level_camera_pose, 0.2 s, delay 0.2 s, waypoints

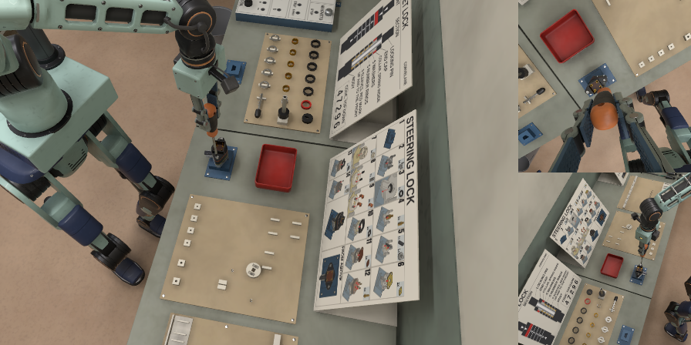R -112 717 544, 0 100 0, -46 0 -89, 31. Base. Camera 1768, 0 87 49, 100 0 0
R472679386500600500454500411031 B500500500

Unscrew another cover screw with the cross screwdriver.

R472679386500600500418500443022
